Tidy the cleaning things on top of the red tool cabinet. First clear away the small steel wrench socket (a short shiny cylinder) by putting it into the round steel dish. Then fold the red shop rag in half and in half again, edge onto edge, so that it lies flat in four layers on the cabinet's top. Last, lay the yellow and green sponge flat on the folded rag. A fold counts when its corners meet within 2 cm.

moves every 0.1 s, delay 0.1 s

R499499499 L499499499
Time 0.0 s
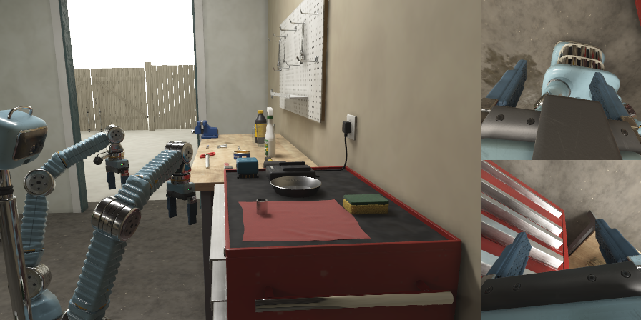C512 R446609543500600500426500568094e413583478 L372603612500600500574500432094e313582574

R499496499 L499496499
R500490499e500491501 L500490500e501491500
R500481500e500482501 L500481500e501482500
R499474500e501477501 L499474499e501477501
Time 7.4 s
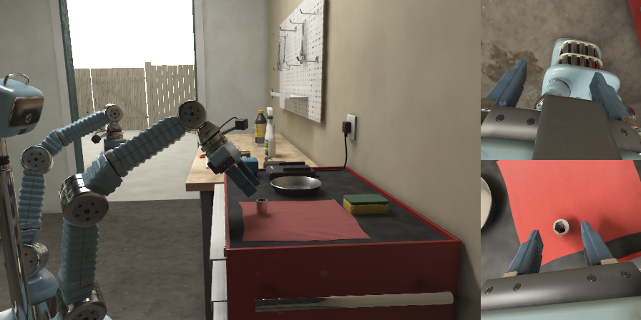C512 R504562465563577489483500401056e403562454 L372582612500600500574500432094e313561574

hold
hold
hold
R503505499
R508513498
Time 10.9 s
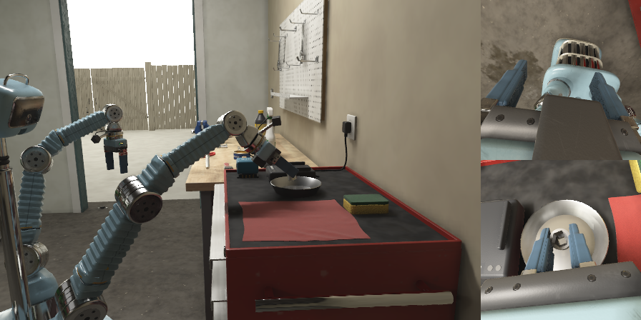C512 R535562510576564512515500401025e429569477 L372582612500600500574500432094e313561573

R498516500499500509500
R498515499499500507500
R498512499499500505500
R498508499499500502515
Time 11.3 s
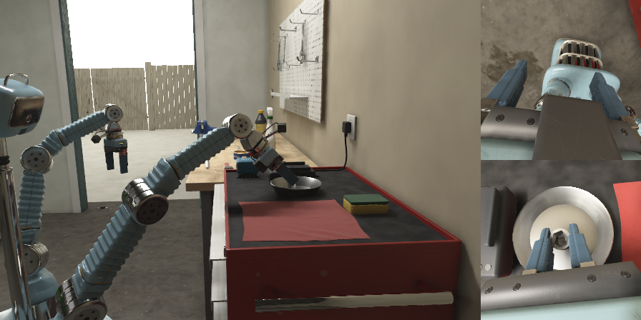C512 R535569510569572511515500401025e433571479 L372582612500600500574500432094e313561573

R498504500
R498502500500500500500
R499501500
hold
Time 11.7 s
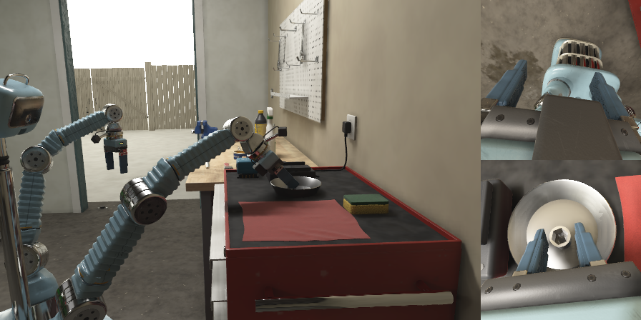C512 R535571510568572511515500401040e432571478 L372582612500600500574500432094e313561573

hold
hold
R493488499
R487478497
R481472490500502500500
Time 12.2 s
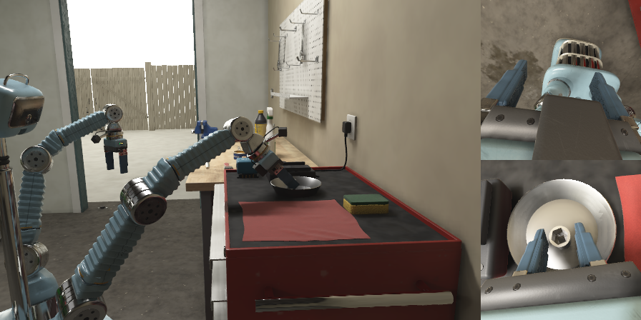C512 R533569510568572511515500401040e432571479 L372582612500600500574500432094e313561573

R479472481500504501500
R475473470500506501500
R474476460500507501500
R475484452500507501500
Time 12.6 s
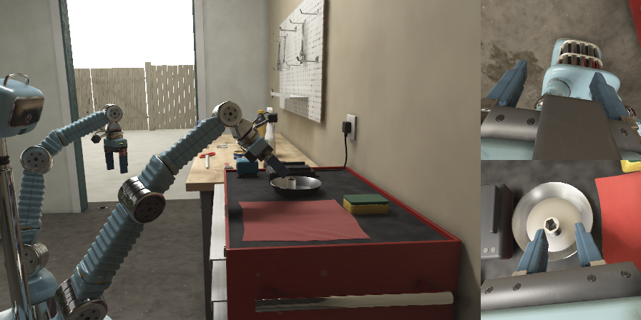C512 R525558501568573507509500400040e427568475 L372582612500600500573500432094e313561573

R479493449500507500497
R483500446499506498500
R484503445499506497500
R485504445500505498500
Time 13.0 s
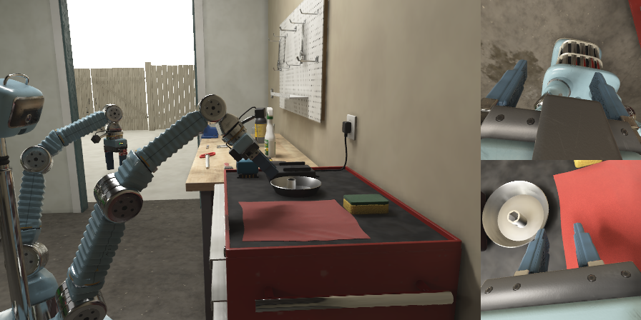C512 R516556480570572500500500400037e413563461 L372582612500600500574500432094e313561574

R485504445500505498500
R485504445500505497500
R484504444500506497497
R485505445500506497500
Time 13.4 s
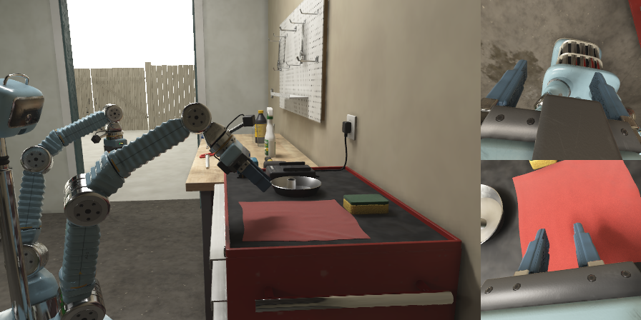C512 R510559458572569495493500400037e400562452 L372582612500600500574500432094e313562574

R485505445499505497500
R485504445499505497500
R484503445500505498500e483507477
R486503450500505498500e488510473
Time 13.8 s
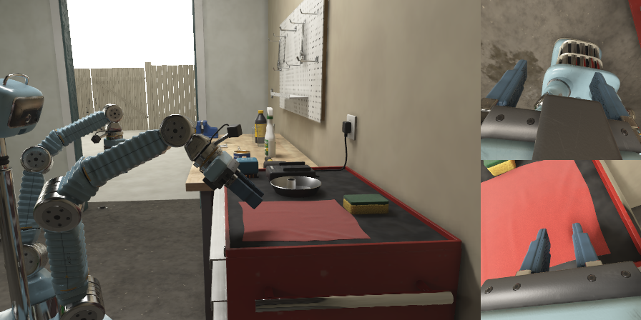C512 R504561435574566489486500401034e391563444 L372582612500600500574500432094e313561574

R489504459500504498497e490509478
R493502476e494505490
R496499490e498501497
hold
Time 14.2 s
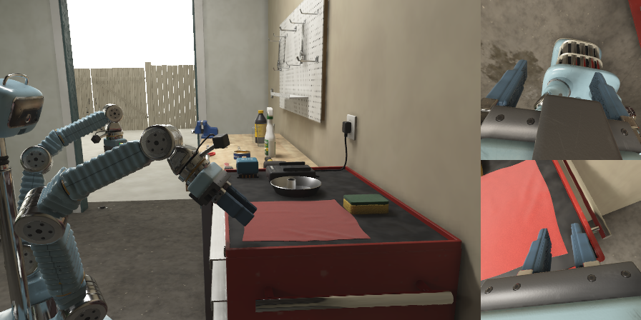C512 R500563421575564486482501402031e388566438 L372582612500600500574500432094e313562574

hold
hold
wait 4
R499498501
hold
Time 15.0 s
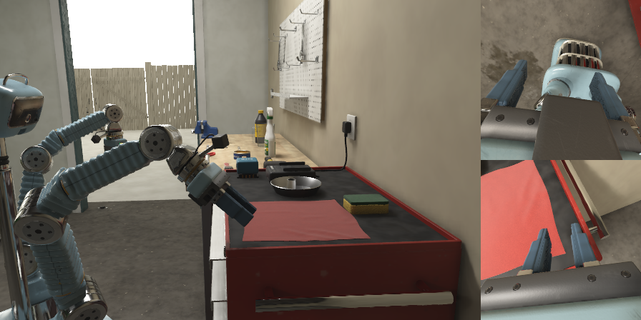C512 R500563421575565486481500402031e388565438 L372582612500600500574500432094e313561574

hold
hold
R505504504501500500500
R511511507502500499497
R514516509503500499500e505502497
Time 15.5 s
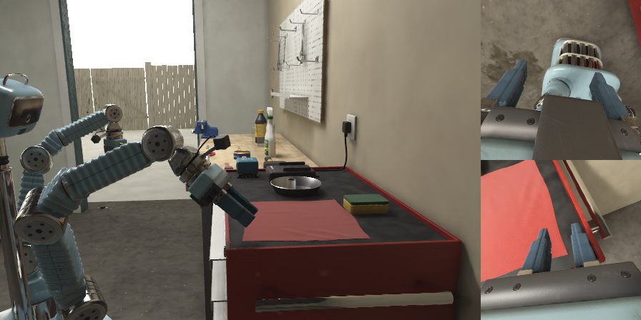C512 R503565423575565487481502402028e389565439 L372582612500600500574500432094e313561574

R512515506503501499500e504504493
R508513504
R504510501501500500500
R501508500
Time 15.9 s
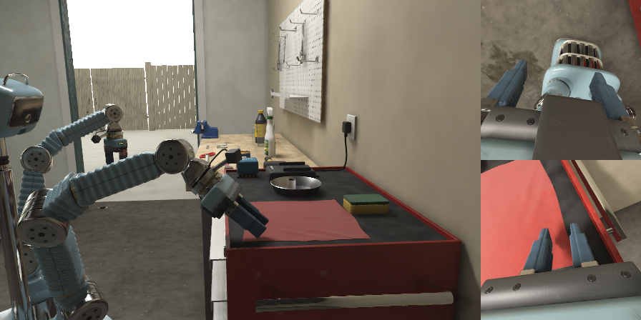C512 R507572425576564488481505402028e390566437 L372582612500600500574500432094e313561574

R501505499
R500502499
hold
R499499500
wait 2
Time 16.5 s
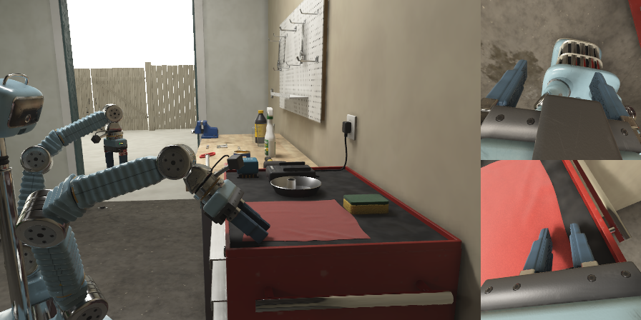C512 R508573425576564488481505402028e390566437 L372582612500600500574500432094e313561574

R499499502500500500472
R499500504
R499500505
R499500503
R499500501
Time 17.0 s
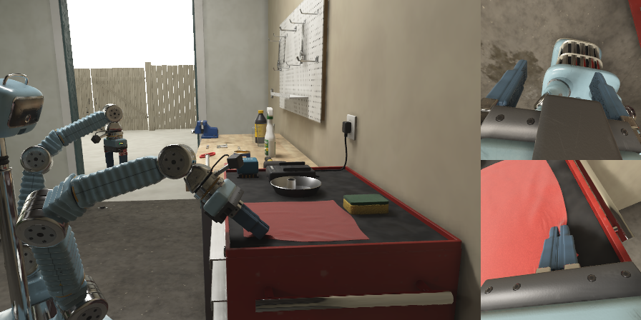C512 R508573426576564488481505402002e390566437 L372582612500600500574500432094e313561574

R499498502
R499488508499499500500
R498476514497498500500
R498466521496497501500
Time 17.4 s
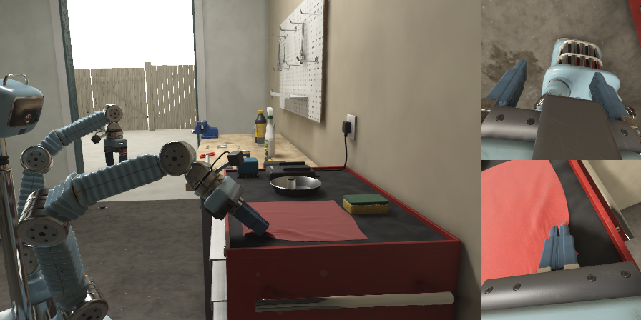C512 R508569429576564488482503402002e391566438 L372582612500600500574500432094e313561574

R498463525496496501500
R498463529495495500500
R497464531495495500500
R498467533494495500500
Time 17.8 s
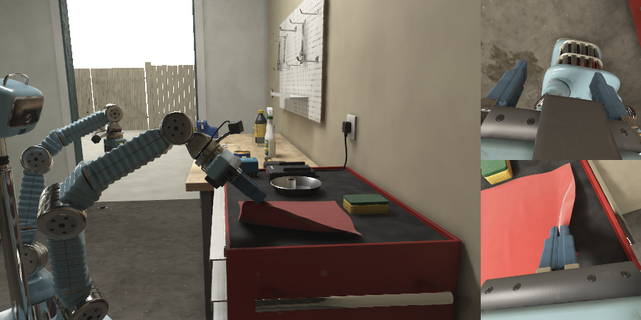C512 R507555440576564489488496401002e398564444 L372582612500600500574500432094e313561574

R498470535494495500500
R498474533494496500500
R497478529495496500500
R498487517496498500500
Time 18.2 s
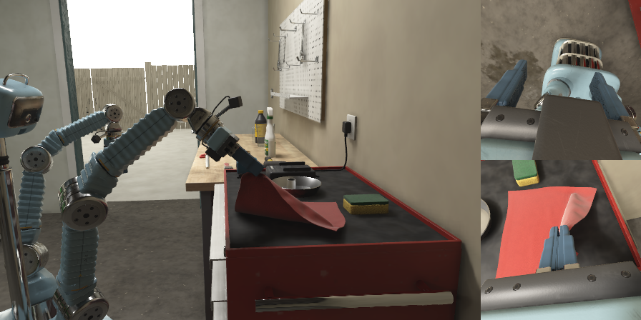C512 R507545454576564488495488401002e406563453 L372582612500600500574500432094e313561574

hold
hold
hold
hold
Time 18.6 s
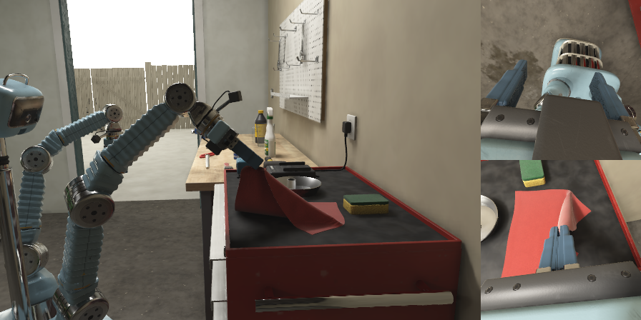C512 R507544455576564487495486401002e407563454 L372582612500600500574500432094e313561573

hold
R498499501
R494499506499503501500
R488500513499506503500
R484502519498508504500
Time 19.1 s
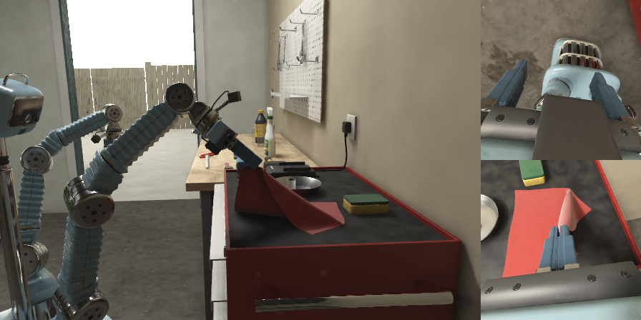C512 R505544458574565484492486401002e407562455 L372582612500600500574500432094e313561574

R484504521497509504500
R489508523496507503500
R495513523495504502500
R499514520495502501500
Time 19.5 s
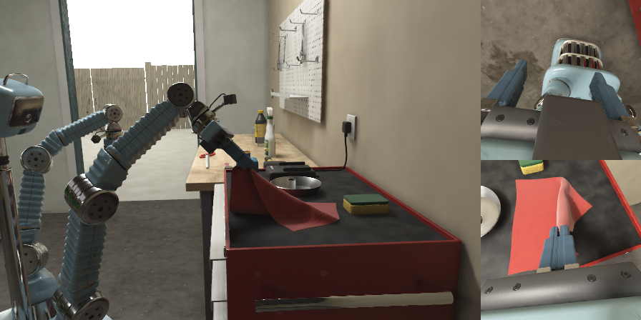C512 R501548467570567474483480404002e407562457 L372582612500600500574500432094e313561574

R500512517496501501500
R500507509
hold
R499499499
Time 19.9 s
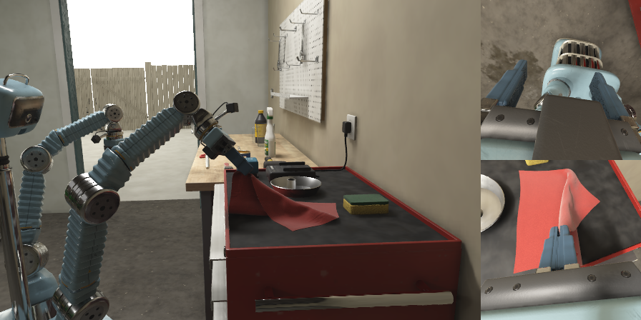C512 R502552472569567471482476404002e407562457 L372582612500600500574500432094e313561573

hold
R499498500
hold
R499502505498500500500
R500507511497502500500
R500512518495503501500
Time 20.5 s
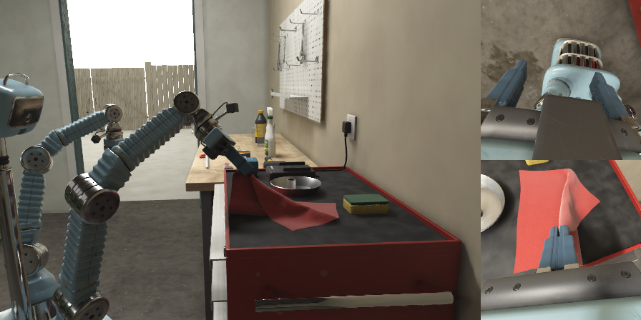C512 R502553473569566470482475405002e408562458 L372582612500600500574500432094e313561574

R500515522494504501500
R500515522495504501500
R500513519496503501500
R500508513497502501500
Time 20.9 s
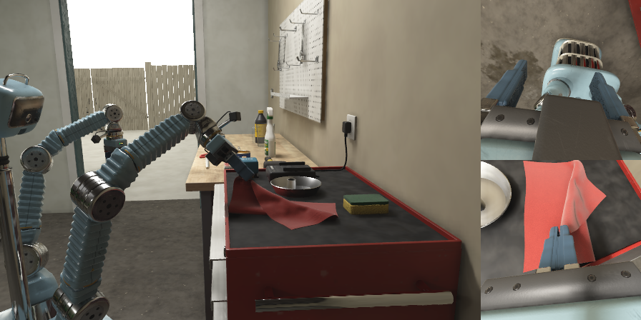C512 R502559482566565462477468408002e411562462 L372582612500600500574500432094e313561573

hold
hold
hold
hold
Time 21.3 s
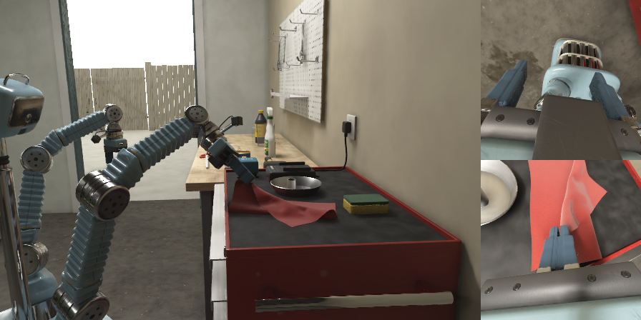C512 R503561484565564459477466409002e411562463 L372582612500600500574500432094e313561573

hold
R500504506497501500500
R501509513495501501500
R502512518494501501500
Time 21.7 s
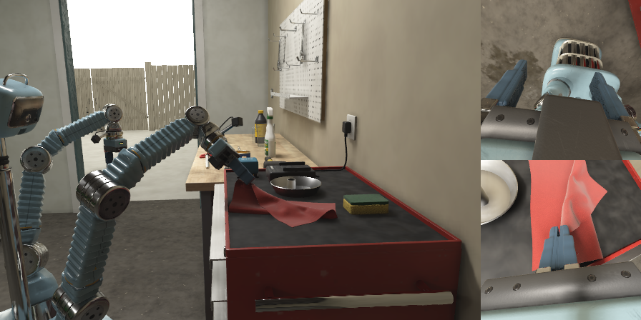C512 R503563487564563457476463410002e412562465 L372582612500600500574500432094e313561573

R502510516495501501526
R501506511496501501500
R500502506
R499499502500500500500
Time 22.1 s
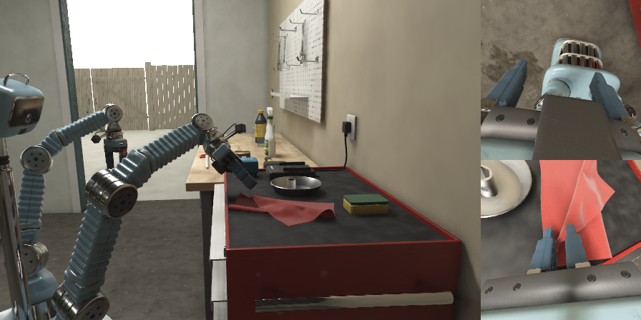C512 R504566492563562453476458413028e415563469 L372582612500600500574500432094e313561573

R499497500
R498493499504503498500
R497487498508506497500
R497483497510509495500
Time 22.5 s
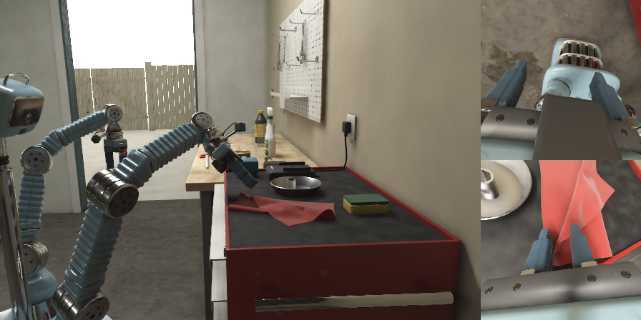C512 R504564492562563454471463412028e415563470 L372582612500600500574500432094e313561573

R498483494511511495500
R501487485510513494500
R505493476508515494500
R508497470507516495500
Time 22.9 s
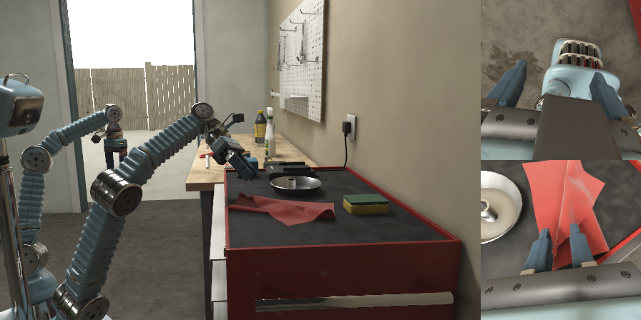C512 R504559486559565452454478414028e417563471 L372582612500600500574500432094e313561573

R510499468506516495500
R510499467506516495500
R509500467506516495500
R509500467506516495500
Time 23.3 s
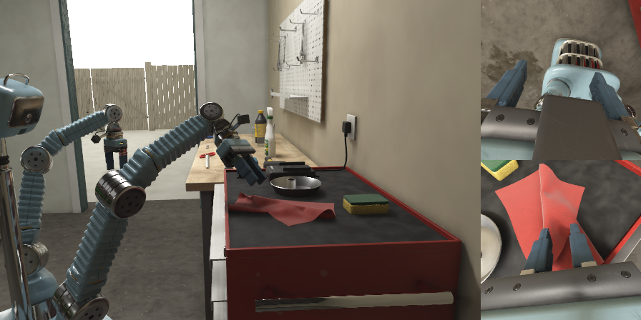C512 R508559473551566445434489426028e420564472 L372582612500600500574500432094e313561573

R509499469506516495500
R508499471505515495500
R506499476504512496500
R503499486502507498500
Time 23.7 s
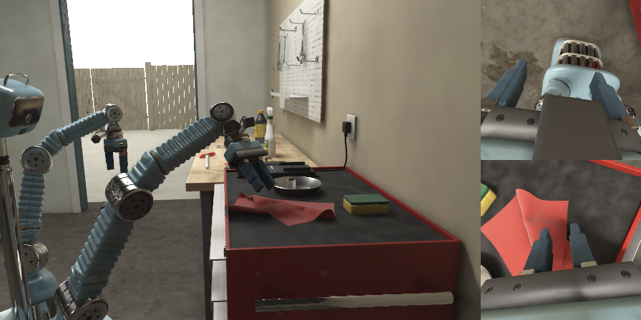C512 R512560461544567440420499440028e425567474 L372582612500600500574500432094e313561573

R500498495
hold
hold
hold
R506506493502500499500
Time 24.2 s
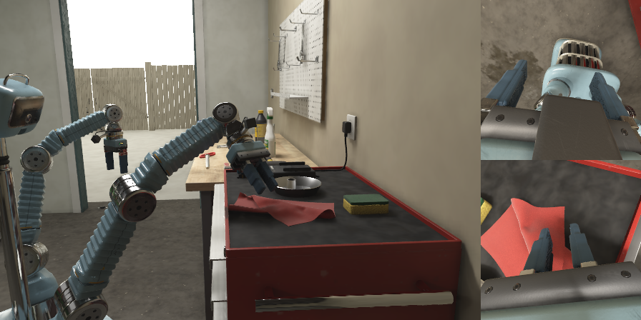C512 R512560460543567439418500442028e426567474 L372582612500600500574500432094e313561573

R512515486503501499500
R517521480504502500500
R517522480505502500500
R513519484
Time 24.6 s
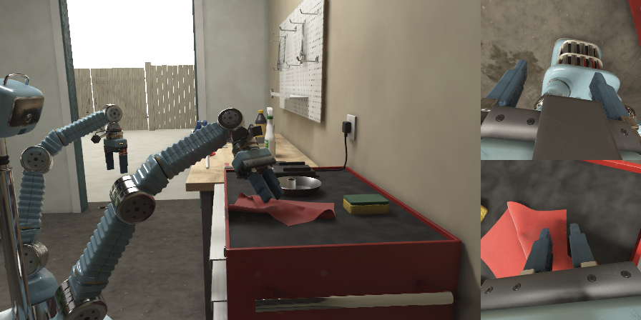C512 R518567454542569441417503444028e428568471 L372582612500600500574500432094e313561573

R507515489502501499500
R503510495
R502507497500500500472
R501503499500500500500
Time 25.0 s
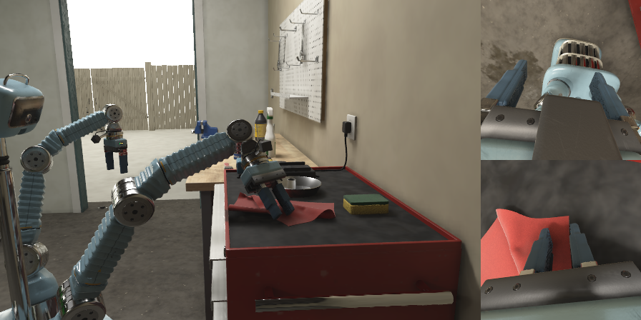C512 R521573450542571443417505445028e427568469 L372582612500600500574500432094e313561573

R502500500
R503500502
R503500502
R502500501
